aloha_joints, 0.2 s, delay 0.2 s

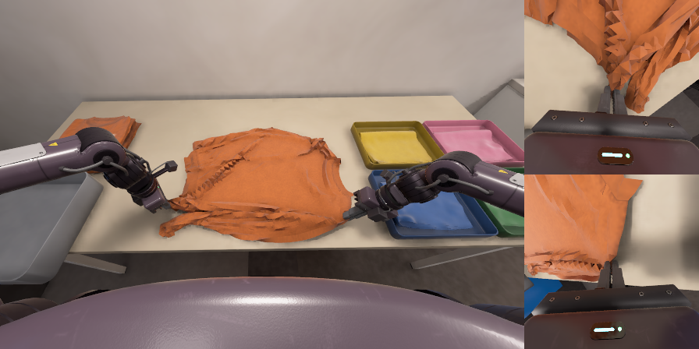R joints 95 85 -118 117 -55 14 -45, 358 -284 45, 0 47 -88, -25 -86 -45, 2. L joints 105 72 -124 118 -66 -8 79, 398 308 54, 8 0 -100, -81 -58 -7, 5. Torso joints 711. Base. Head 0 55. Camera 125 -15 614, 57 1 -82, 0 -100 -1
[1.835, 1.251, -2.169, 2.059, -1.157, -0.137, 1.375, 0.04, 1.664, 1.480, -2.066, 2.043, -0.964, 0.240, -0.777, 0.02, 0.711, 0.000, 0.000, 0.000, 0.000, 0.961]

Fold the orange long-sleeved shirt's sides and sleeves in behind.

[1.740, 1.227, -2.165, 1.999, -1.076, -0.172, 1.334, 0.06, 1.666, 1.481, -2.064, 2.043, -0.967, 0.242, -0.778, 0.00, 0.710, 0.000, 0.000, -0.001, 0.000, 0.961]
